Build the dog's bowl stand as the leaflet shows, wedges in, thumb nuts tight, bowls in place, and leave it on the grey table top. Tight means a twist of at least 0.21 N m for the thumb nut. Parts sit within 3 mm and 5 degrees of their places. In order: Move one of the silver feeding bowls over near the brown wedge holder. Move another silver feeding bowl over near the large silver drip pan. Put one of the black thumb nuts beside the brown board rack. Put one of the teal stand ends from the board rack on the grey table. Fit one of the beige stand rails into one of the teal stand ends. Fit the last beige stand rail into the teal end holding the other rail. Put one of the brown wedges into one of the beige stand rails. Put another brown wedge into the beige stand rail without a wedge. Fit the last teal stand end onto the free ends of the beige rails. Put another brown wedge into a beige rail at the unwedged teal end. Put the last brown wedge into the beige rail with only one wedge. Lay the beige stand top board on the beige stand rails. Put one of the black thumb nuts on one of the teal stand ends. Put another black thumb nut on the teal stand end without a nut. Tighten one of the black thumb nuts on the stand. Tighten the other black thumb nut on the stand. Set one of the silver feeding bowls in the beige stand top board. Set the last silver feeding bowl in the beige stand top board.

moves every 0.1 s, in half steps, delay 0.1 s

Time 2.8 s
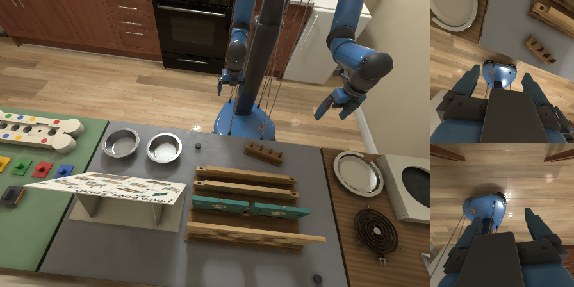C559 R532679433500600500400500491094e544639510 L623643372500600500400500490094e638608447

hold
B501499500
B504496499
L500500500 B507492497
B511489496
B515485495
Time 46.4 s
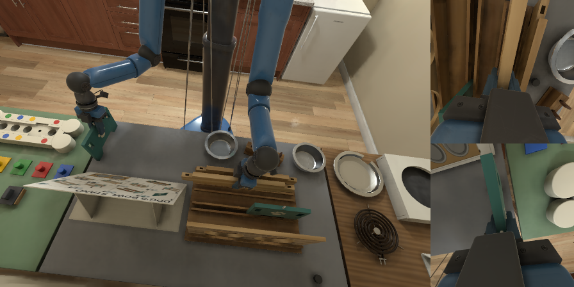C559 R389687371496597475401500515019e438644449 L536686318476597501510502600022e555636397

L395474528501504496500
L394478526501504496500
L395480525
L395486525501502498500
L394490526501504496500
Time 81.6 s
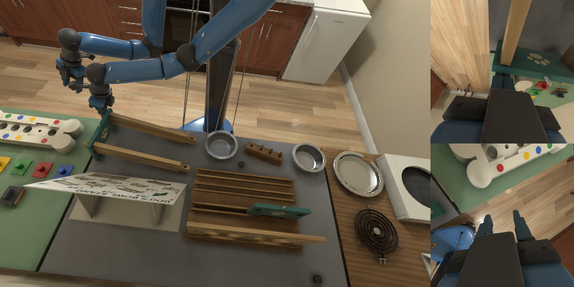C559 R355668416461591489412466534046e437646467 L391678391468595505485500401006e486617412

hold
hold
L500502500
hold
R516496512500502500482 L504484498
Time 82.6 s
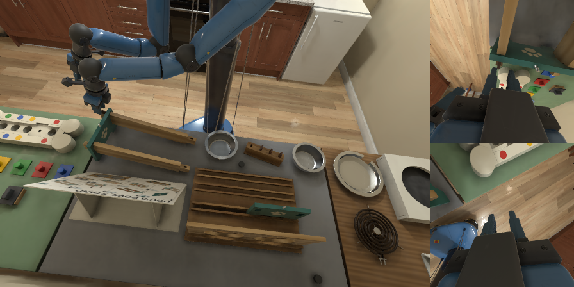C559 R365667424461592490413467537028e446647473 L392668387469595510484505401024e485615409

L528454421519506495500
L535470416515506491500
L536482421510504490500
L532490439506504492500
L522494462504502495500
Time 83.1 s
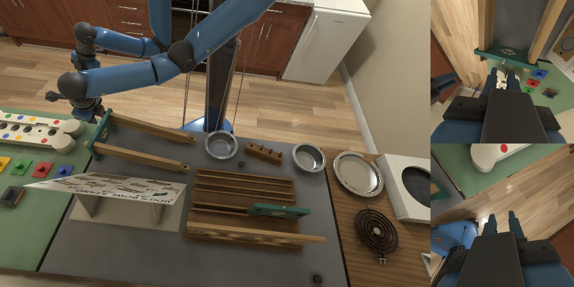C559 R368667425462592491413467537028e447648474 L400657366476593527480522405024e483601392

L509496485
R500500500
hold
L500500500
hold
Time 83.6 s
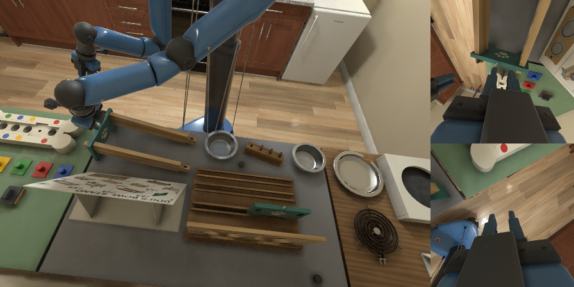C559 R368667425462592491413467537028e447648474 L403656361478593529480525405024e483597388

hold
R501498498
hold
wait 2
B499503501
B497511506
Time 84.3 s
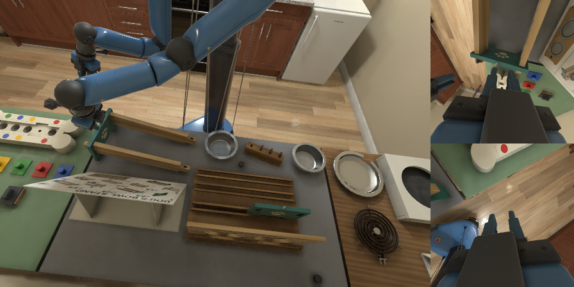C559 R368667425462592491413467537028e447648474 L403656361478593529480524405024e483597388

B494522512
B490532518
B487540523
B486546526
B485549528
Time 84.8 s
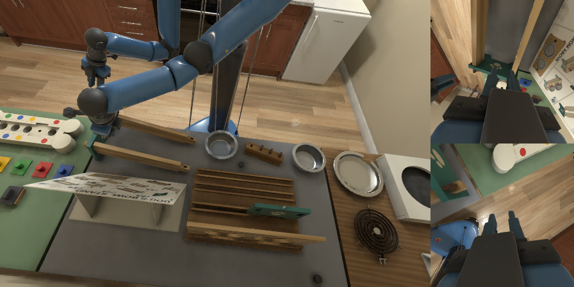C559 R384667416463592489411468533028e461648469 L422657354477593527485524404024e501597385

B485549528
B486545526
R496502502 B488539522
B490531518
B493522513
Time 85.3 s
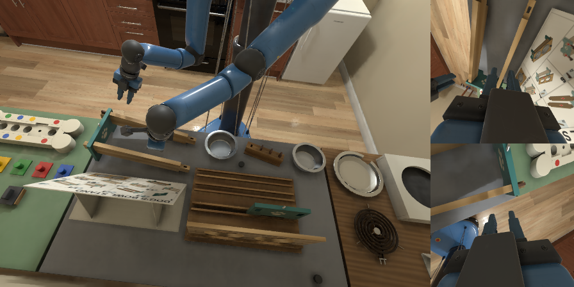C559 R418666400463592486409467524028e489648461 L463656342474593525494525403024e537597381

B497511506
hold
hold
hold
hold
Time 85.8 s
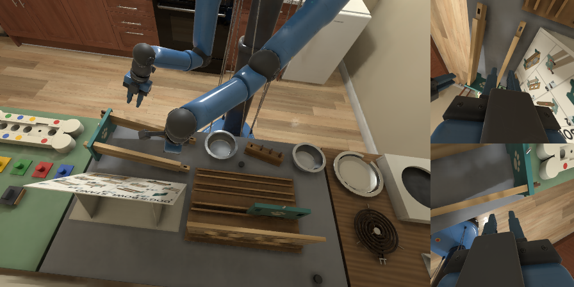C559 R425667397464592485408467522028e495648459 L471656340473593524497524403024e545597381

hold
hold
hold
hold
hold
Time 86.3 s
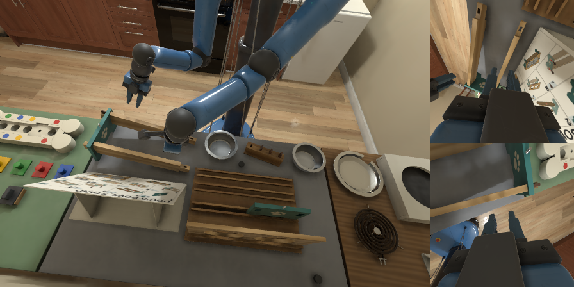C559 R426666397463592485408467522028e495648459 L472656340473593524497524403024e545597381

R515504494503490500500 L516482479505500504500
R538504487504478501500 L537460458508502509500
R553502483506470502500 L554444443510502510500
R560502481507466501500 L561438438510502513500
R562504479507464501500 L561438438511504516500
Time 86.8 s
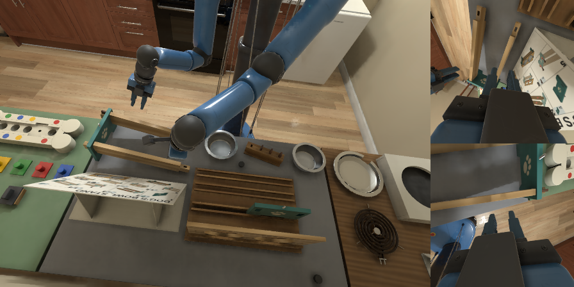C559 R432668395465592482406466507028e497648461 L478649332469591529495529404024e549595375

R559506480507464501500 L556444444510504513500
R556506480507464501500 L546450457507502511500
R556506480507464501500 L536460470505502509500
R560508481506466499500 L521478486504502505500
R563506483506466499500
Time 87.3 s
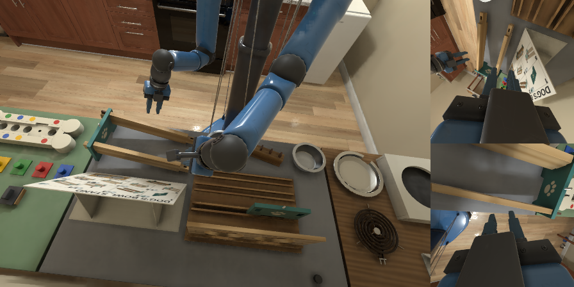C559 R448669389471593478410466473028e500648465 L492635319459584537488535407024e559588364

R562504482507464501500
R559506482507464501500
R557508481507464501500
R557508481507464501500
R559504480506466499500
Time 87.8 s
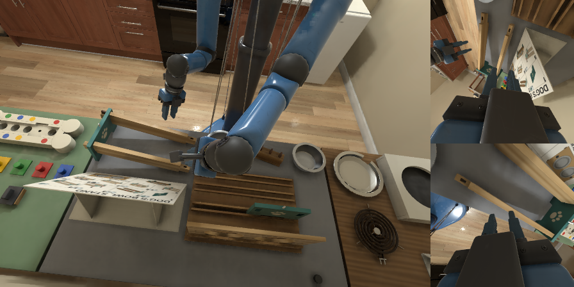C559 R466671384478595476425468442028e501648467 L493634318459583538488536407024e559588364

R562504479506466499500
R562504482507464501500
R561504484507464501500
R559506485506464499500
R559508485506464499500
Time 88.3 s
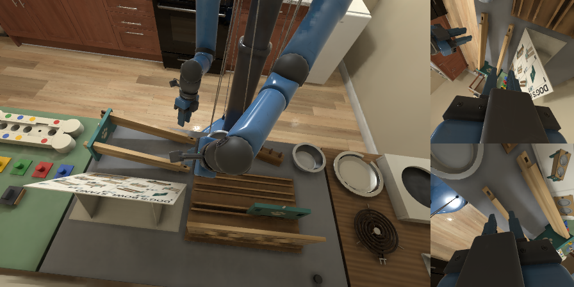C559 R482672378485596476449472418028e500648465 L493634318459583538488536407024e559588364

R559506485506466499500
R559504485506466499500
R559506485507464501500
R561508486507464501500
R561506484506464499500
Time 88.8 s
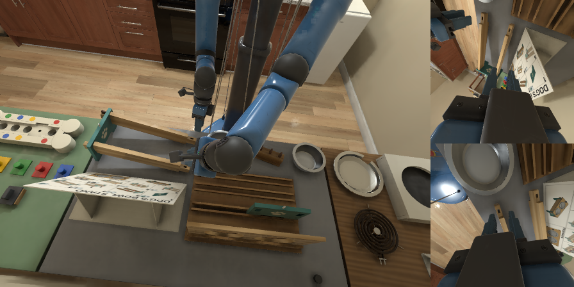C559 R499674374493597479480478405028e501648461 L493634318459583538488536407024e559588364

R559506485504464501500
R560508488504466501500
R561508489507466501500
R561508489507464501500
R560508488506464499500
